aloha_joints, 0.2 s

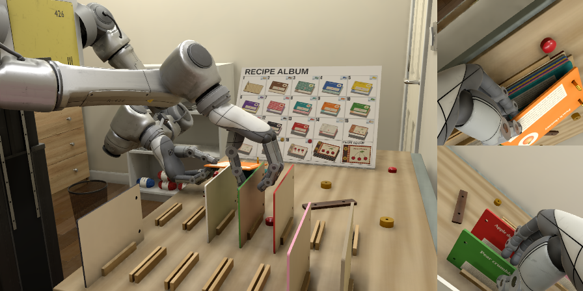R joints 60 49 -70 104 38 -68 70, 712 -159 953, 0 0 -100, 100 9 0, 23, tips 15 31 134, 25 71 135, 7 70 135, -11 71 131. L joints 32 20 -76 113 -19 -93 -91, 558 11 915, 100 3 1, -1 8 100, 0, tips 17 -41 134, 25 -57 136, 6 -55 136, -11 -53 131. Torso joints 773. Base. Camera 912 -821 1198, -36 90 -25, 93 36 -4
[0.560, 0.351, -1.327, 1.977, -0.328, -1.617, -1.594, 0.00, 0.017, -0.041, 0.134, 0.025, -0.057, 0.136, 0.006, -0.055, 0.136, -0.011, -0.053, 0.131, 1.045, 0.853, -1.213, 1.818, 0.659, -1.181, 1.228, 0.23, 0.015, 0.031, 0.134, 0.025, 0.071, 0.135, 0.007, 0.070, 0.135, -0.011, 0.071, 0.131, 0.773, 0.000, 0.000, 0.000]

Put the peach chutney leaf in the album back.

[0.563, 0.346, -1.314, 1.987, -0.290, -1.635, -1.612, 0.00, 0.017, -0.041, 0.134, 0.025, -0.058, 0.136, 0.006, -0.056, 0.136, -0.011, -0.054, 0.131, 1.044, 0.853, -1.214, 1.818, 0.659, -1.180, 1.227, 0.15, 0.016, 0.034, 0.134, 0.025, 0.067, 0.135, 0.007, 0.066, 0.135, -0.011, 0.065, 0.131, 0.773, 0.000, 0.000, 0.000]
